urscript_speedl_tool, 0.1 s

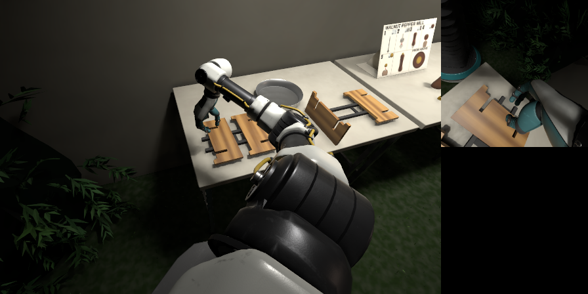R -35 553 567, 30 95 11, -87 31 -38, 27, tips 15 26 124, 24 68 125, 6 69 125, -10 40 66, -21 39 59. Base. Head -55 50. Camera 702, 0 77 64, 100 0 0

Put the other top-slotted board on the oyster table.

speedl(in_tool([-0.036, 0.032, 0.024, 0.39, 0.01, 0.13]), a=5)
rq_move(169)
set_thumb([0.000, 0.000, 0.000])
set_index([0.000, 0.000, 0.000])
set_middle([0.000, 0.000, 0.000])
set_ring([0.000, 0.000, 0.000])
set_little([0.000, 0.000, 0.000])
set_base([0.000, 0.000, 0.00])
set_head([0.00, 0.00])
